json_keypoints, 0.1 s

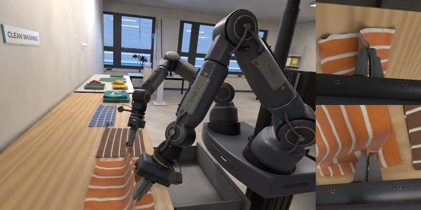R 532 -139 915, 22 34 -92, -26 -88 -39, 2. L 533 177 915, 50 -1 -86, 86 1 50, 3. Base. Camera 591 600 1318, -22 -94 -28, -98 21 7
{"right": {"points": [505.7, -179.5, 1024.8, 535.2, -129.3, 919.3, 529.4, -149.0, 910.7]}, "left": {"points": [472.8, 178.0, 1019.1, 542.9, 176.9, 921.1, 523.3, 176.8, 909.7]}, "base": [0.0, 0.0, 0.000]}

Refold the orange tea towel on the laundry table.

{"right": {"points": [494.2, -185.0, 1002.1, 517.6, -132.9, 896.1, 513.3, -150.7, 888.2]}, "left": {"points": [458.9, 178.4, 997.6, 528.2, 178.1, 899.1, 510.2, 178.0, 888.6]}}
